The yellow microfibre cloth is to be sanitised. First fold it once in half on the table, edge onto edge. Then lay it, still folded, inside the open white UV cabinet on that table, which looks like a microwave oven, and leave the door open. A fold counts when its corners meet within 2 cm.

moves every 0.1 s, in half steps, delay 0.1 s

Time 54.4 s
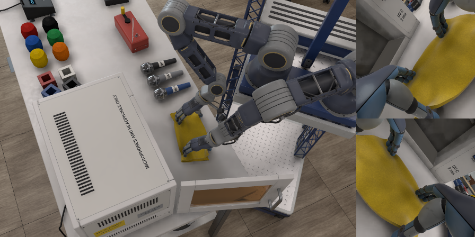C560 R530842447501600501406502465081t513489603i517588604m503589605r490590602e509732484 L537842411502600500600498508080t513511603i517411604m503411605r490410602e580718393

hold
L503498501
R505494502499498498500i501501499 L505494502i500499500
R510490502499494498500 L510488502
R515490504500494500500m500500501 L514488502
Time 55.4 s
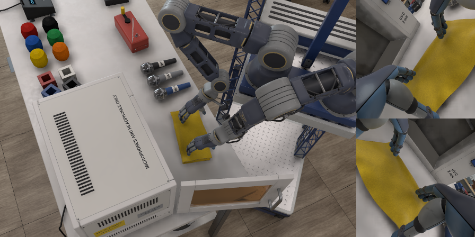C560 R533838448502600501409503459081t513489603i518589604m503590605r490590602e510728485 L540838411502600500600498508080t513511603i518410604m503411605r490410602e581713392

R488478499498494501500 L488476499
R488486497500496500500 L488482497
R492492497 L493490499
hold
hold
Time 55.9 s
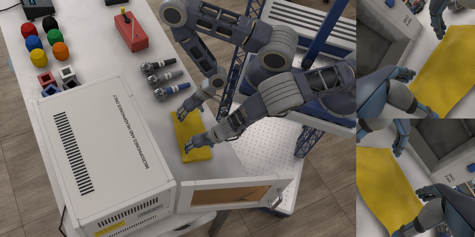C560 R531834447502600501410502455081t513489603i518589604m503590605r490590602e510722484 L538834411503600500600497508080t513511603i518410604m503411605r490410602e582710393

hold
hold
hold
hold
hold
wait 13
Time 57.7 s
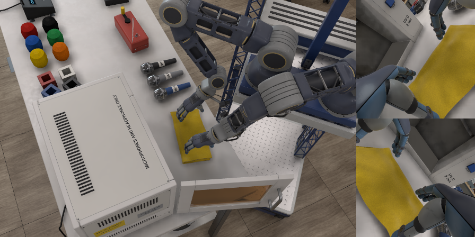C560 R531834447502600501410502456081t513489603i518589604m503590605r490590602e510722484 L538834411503600500600497508080t513511603i518410604m503411605r490410602e582710393

hold
hold
hold
hold
hold
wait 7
